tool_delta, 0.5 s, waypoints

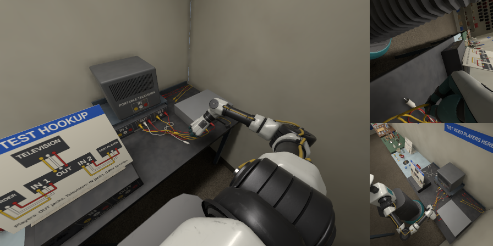R 53 581 454, -41 87 28, -56 0 -83, 0, tips 13 44 125, 18 49 125, 7 45 63, -10 43 56, -22 42 51. Base. Head -38 45. Camera 668, 1 73 69, 100 -1 0

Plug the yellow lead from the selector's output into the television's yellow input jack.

R525499525500499500500t504519493i502482492m500499500r500500500l500500500 B500500500
